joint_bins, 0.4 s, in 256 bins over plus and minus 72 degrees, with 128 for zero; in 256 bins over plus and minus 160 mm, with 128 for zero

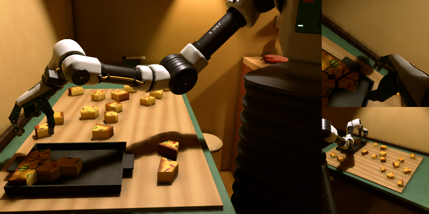R joints 34 24 70 0 -73 33, 578 -484 96, 1 0 -100, 76 -65 1, 63, tips 15 7 125, 24 86 125, 6 86 126, -10 40 66, -21 39 59. Torso joints 422. Base. Camera 836 265 439, -65 -67 -36, -72 69 1

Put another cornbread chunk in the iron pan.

108 158 139 162 136 124 169 128 128 128 128 128 128 128 128 128 128 128 128 128 128 128 128 128 128 128
